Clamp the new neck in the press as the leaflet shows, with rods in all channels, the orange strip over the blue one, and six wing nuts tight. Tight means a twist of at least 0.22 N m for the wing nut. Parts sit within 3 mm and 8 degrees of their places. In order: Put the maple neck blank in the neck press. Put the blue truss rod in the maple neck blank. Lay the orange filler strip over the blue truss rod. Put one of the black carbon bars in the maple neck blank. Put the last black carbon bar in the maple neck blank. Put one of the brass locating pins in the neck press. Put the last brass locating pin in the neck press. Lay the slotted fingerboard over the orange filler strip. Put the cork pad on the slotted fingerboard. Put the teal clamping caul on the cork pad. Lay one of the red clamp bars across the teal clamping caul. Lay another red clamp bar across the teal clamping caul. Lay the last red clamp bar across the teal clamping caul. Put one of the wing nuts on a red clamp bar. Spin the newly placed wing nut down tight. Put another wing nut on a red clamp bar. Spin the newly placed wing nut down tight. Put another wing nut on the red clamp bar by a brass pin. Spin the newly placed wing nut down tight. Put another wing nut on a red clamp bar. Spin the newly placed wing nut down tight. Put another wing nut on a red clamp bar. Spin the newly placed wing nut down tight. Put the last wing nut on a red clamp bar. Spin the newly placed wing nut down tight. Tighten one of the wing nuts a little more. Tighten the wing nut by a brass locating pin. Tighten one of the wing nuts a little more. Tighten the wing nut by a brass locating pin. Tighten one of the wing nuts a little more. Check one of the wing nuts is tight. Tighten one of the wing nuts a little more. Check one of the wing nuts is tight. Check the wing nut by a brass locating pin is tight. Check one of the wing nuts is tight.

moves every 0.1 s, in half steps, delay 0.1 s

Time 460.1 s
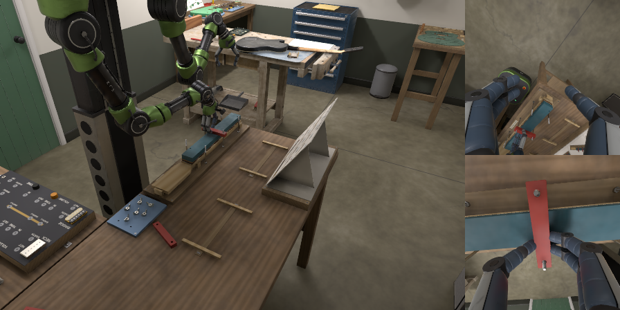C535 R481704603501600499453500412017t500483645i512517645m488517646e412652525 L498658703500600500600500502072t500545645i512457646m488456646e455649635

hold
hold
hold
hold
hold
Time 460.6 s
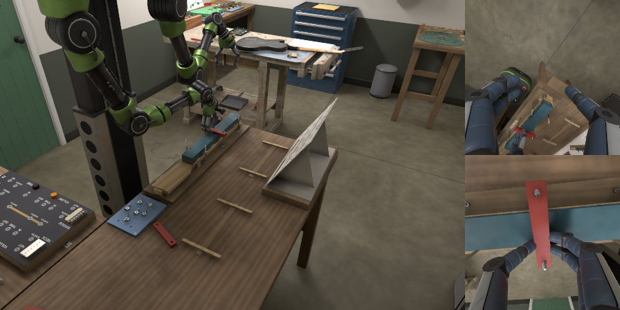C535 R481704603500600499453500412017t500483645i512517645m488517646e412652525 L498658703500600500600500502072t500545645i512457646m488456646e455649635

Rt500513496i500489496m500488496
Rt500501500i500499500m500499500
Rt500499500i500501500m500501500
Rt500498500i500502500m500503500
Rt500497500i500503500m500503500
Rt500492500i500507500m500507500
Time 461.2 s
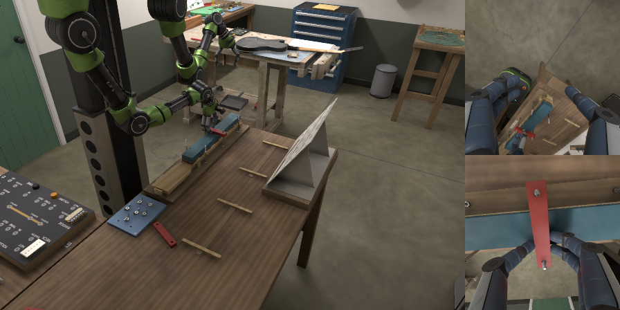C535 R481704603500600499453500412022t500480645i512519646m488519646e412652525 L498658703500600500600500502072t500545645i512457646m488456646e455649635

Rt500489500i500510501m500508501
Rt500492500i500507501
Rm500505500
Ri500502500
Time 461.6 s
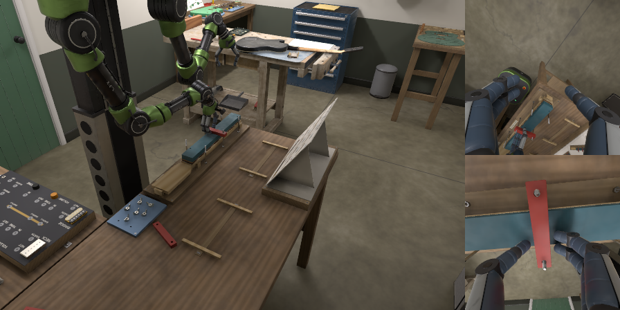C535 R481704603500600499453500412039t500471645i512527646m488526647e412652525 L498658703500600500600500502072t500545645i512457646m488456646e455649635

hold
hold
hold
R498480498
R497458495
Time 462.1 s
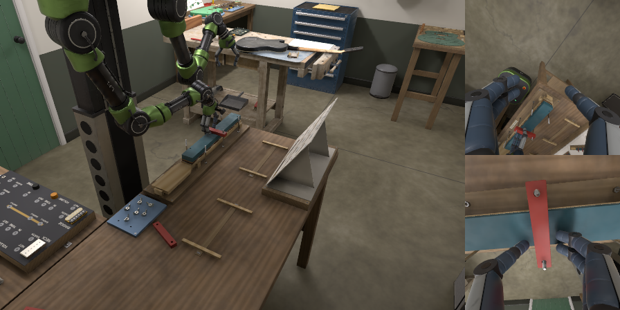C535 R481704603500600499453500412042t500470645i512529646m488529646e412652525 L498658703500600500600500502072t500545645i512457646m488456646e455649635

R491430484
R486416464
R477432429498498502500
R468460396493496505500
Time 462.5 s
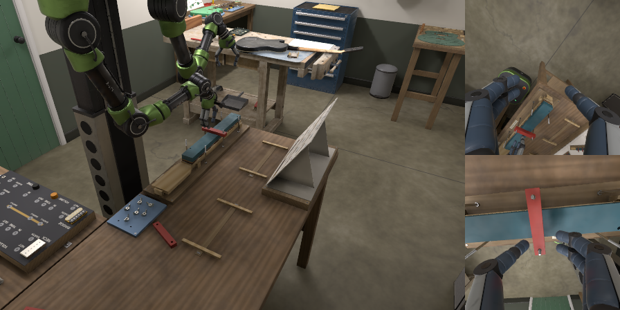C535 R480693600501600500453500412042t500470645i512529646m488529646e411652524 L498658703500600500600500502072t500545645i512457646m488456646e455649635

R467484374490496506500
R472496364488496508500
R478500362488494508500
R482502363487494505500
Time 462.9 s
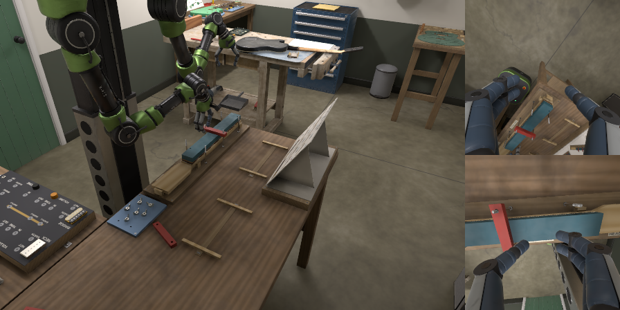C535 R475690579498600495455495411042t500470645i512529646m488529646e404656514 L498658703500600500600500502072t500545645i512457646m488456646e455649635

R485502361488494506500
R486500362488494506500
R485502361488494506500
R480502362488494506500
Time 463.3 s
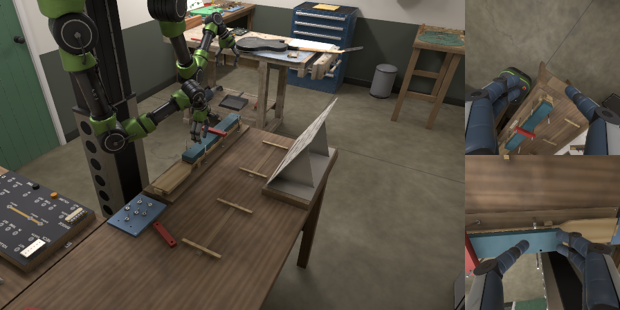C535 R473690556495599489458488410042t500470645i512529646m488529646e397658506 L498658703500600500600500502072t500545645i512457646m488456646e455649635

R474504361487494505500
R472504362487494505500
R470502364484494507500
R469502366484494507500
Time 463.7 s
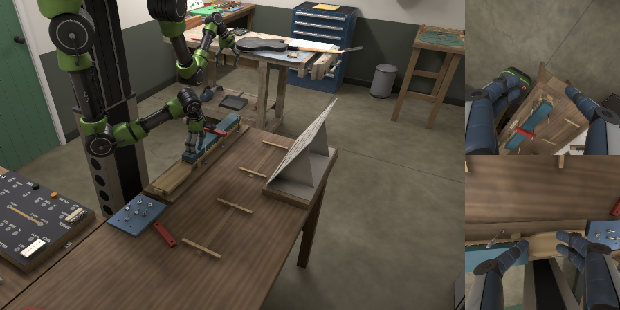C535 R469691533493598482462481409042t500470645i512529646m488529646e389658501 L498658703500600500600500502072t500545645i512457646m488456646e455649635

R465504367482492506500
R461506366482492506500
R461506364482492506500
R461508364482492506500
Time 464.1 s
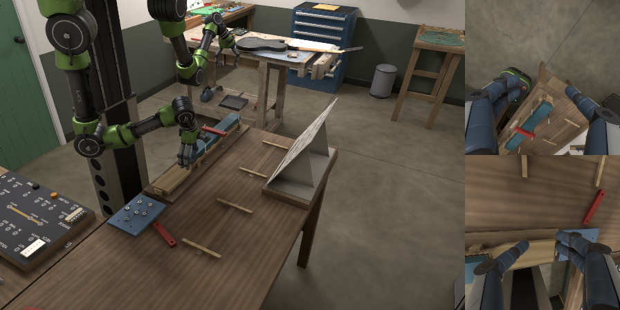C535 R463691510491596473467472410042t500470645i512529646m488529646e382658500 L498658703500600500600500502072t500545645i512457646m488456646e455649635

R459512364482492506500
R459516364482492506500
R457516363482494506500
R457516363480494506500
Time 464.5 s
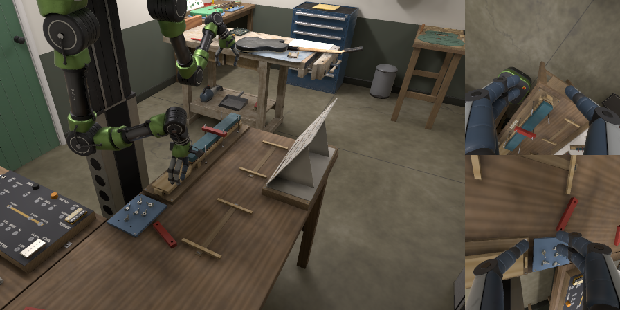C535 R457693488489593464472463412042t500470645i512529646m488529646e376657502 L498658703500600500600500502072t500545645i512457646m488456646e455649635

R453514364480492506500
R448514367482492506500
R442514370485492505500
R437514373487492505500
